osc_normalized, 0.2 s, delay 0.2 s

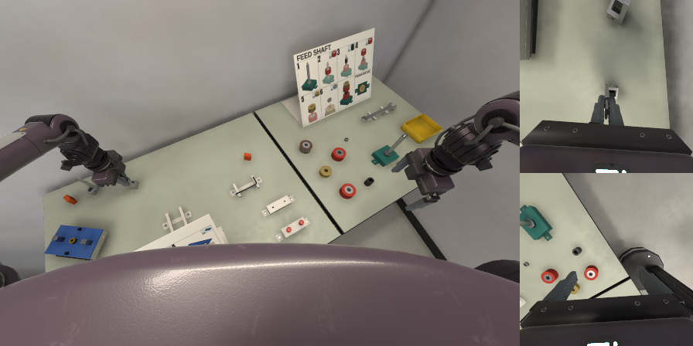R 360 -421 193, 0 0 -100, -100 0 0, 110. L 454 488 64, 0 0 -100, 99 11 0, 7. Base. Camera 121 0 723, 48 -1 -88, -1 -100 0

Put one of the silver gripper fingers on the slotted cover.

[0.000, 0.000, 0.000, 0.000, 0.000, 0.000, -1.00, 0.001, 0.001, 0.103, 0.000, 0.000, 0.000, 1.00, 0.000, 0.000, 0.000]
